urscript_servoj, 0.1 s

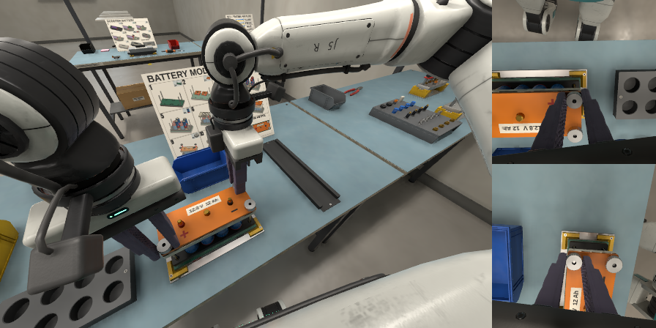R joints 115 26 -99 109 -68 85 -18, 383 -70 120, 0 0 -100, -99 -13 0, 24. L joints 119 31 -96 129 -64 82 114, 285 88 120, 0 0 -100, -33 94 1, 23. Torso joints 305. Base. Camera 148 -22 426, 68 -20 -71, -28 -96 0
servoj([2.0036, 0.4602, -1.7296, 1.9018, -1.1946, 1.4879, -0.3089]) # right
rq_move(208) # right
servoj([2.0789, 0.5476, -1.6764, 2.2487, -1.1242, 1.4389, 1.9820]) # left
rq_move(208) # left
set_torso([0.305])
set_base([0.000, 0.000, 0.0000])

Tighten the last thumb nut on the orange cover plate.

servoj([2.0582, 0.4565, -1.7908, 1.9113, -1.1607, 1.4325, 0.1727]) # right
rq_move(230) # right
servoj([2.0131, 0.5559, -1.6170, 2.2484, -1.1614, 1.4807, 1.4870]) # left
rq_move(230) # left
set_base([0.000, 0.000, 0.0001])
